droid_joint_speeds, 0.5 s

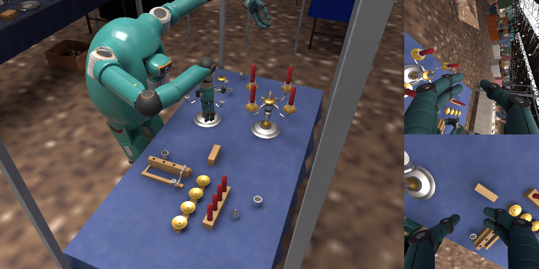R joints 84 47 -66 107 -93 95 -52, 415 -102 967, 1 -4 -100, 63 -78 3, 42, tips 0 -30 145, 12 29 146, -12 29 147. L joints 77 87 -41 106 -84 46 -3, 558 234 1276, 75 -52 -42, 19 -43 88, 30, tips 0 24 145, 12 -23 147, -12 -23 146. Torso joints 488. Base. Camera 872 -1184 1883, -31 69 -66, 92 39 -2

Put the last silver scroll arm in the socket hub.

[-0.38, 0.66, 0.09, 0.26, -0.04, -0.22, 0.11, 0.67, 0.000, 0.000, 0.000, 0.000, 0.000, 0.000, 0.000, 0.000, 0.000, 0.00, 0.00, 0.00, 0.00, 0.00, 0.00, 0.00, 0.76, 0.000, 0.000, 0.000, 0.000, 0.000, 0.000, 0.000, 0.000, 0.000, 0.000, 0.000, 0.000, 0.000]
